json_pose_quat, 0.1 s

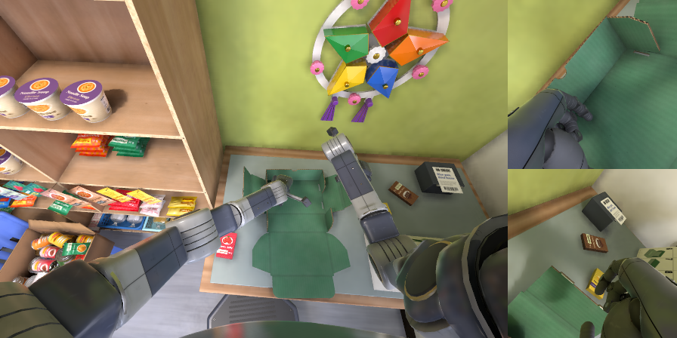R 462 -387 991, -4 1 -100, 0 -100 -1, 22, tips 16 21 107, 17 74 107, 6 43 70, -10 41 60, -22 40 55. L 490 -170 866, -1 -2 -100, -88 47 0, 48, tips 16 -4 124, 15 -90 125, 6 -44 74, -10 -40 66, -21 -39 59. Base. Head -6 57. Camera 97 -6 1688, 54 -5 -84, -10 -99 0
{"right": {"position": [0.462, -0.387, 0.991], "rotation": [0.003, -1.000, 0.001, 0.020], "gripper": 0.022, "thumb": [0.016, 0.021, 0.107], "index": [0.017, 0.074, 0.107], "middle": [0.006, 0.043, 0.070], "ring": [-0.010, 0.041, 0.060], "little": [-0.022, 0.040, 0.055]}, "left": {"position": [0.490, -0.170, 0.866], "rotation": [0.009, 0.517, -0.856, 0.008], "gripper": 0.048, "thumb": [0.016, -0.004, 0.124], "index": [0.015, -0.090, 0.125], "middle": [0.006, -0.044, 0.074], "ring": [-0.010, -0.040, 0.066], "little": [-0.021, -0.039, 0.059]}, "base": [0.000, 0.000, 0.000], "head": [-0.100, 0.999]}

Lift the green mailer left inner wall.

{"right": {"position": [0.464, -0.388, 0.990], "rotation": [0.003, -1.000, -0.001, 0.021], "gripper": 0.030, "thumb": [0.014, 0.015, 0.107], "index": [0.016, 0.078, 0.107], "middle": [0.006, 0.044, 0.073], "ring": [-0.010, 0.039, 0.064], "little": [-0.021, 0.040, 0.059]}, "left": {"position": [0.486, -0.160, 0.847], "rotation": [0.005, 0.520, -0.854, 0.004], "gripper": 0.047, "thumb": [0.019, -0.007, 0.125], "index": [0.016, -0.095, 0.125], "middle": [0.006, -0.044, 0.075]}}
